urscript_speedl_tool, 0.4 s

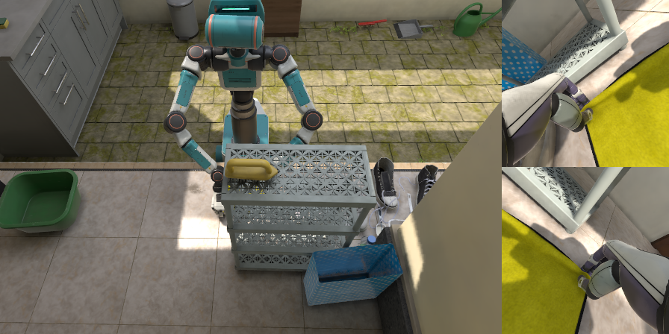R -180 1566 800, 0 100 0, 2 0 -100, 0, tips 17 42 119, 21 57 121, 4 57 121, -12 54 120, -27 56 107. L 48 1565 804, 0 100 0, -3 0 100, 0, tips 16 -42 119, 21 -58 121, 4 -56 121, -12 -53 119, -28 -55 107. Camera 1580, -2 82 57, 100 3 0

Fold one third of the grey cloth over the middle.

speedl(in_tool([0.012, -0.047, -0.081, -0.20, -0.02, -0.01]), a=5) # right
rq_move(254) # right
set_thumb([0.000, 0.007, -0.001]) # right
set_index([0.000, -0.005, 0.000]) # right
set_middle([0.000, -0.006, 0.001]) # right
set_ring([0.000, -0.006, 0.000]) # right
set_little([0.000, -0.005, 0.000]) # right
speedl(in_tool([0.012, 0.047, -0.083, 0.20, -0.01, 0.00]), a=5) # left
rq_move(255) # left
set_thumb([0.000, 0.000, 0.000]) # left
set_index([0.000, 0.000, 0.000]) # left
set_middle([0.000, 0.000, 0.000]) # left
set_ring([0.000, 0.000, 0.000]) # left
set_little([0.000, 0.000, 0.000]) # left
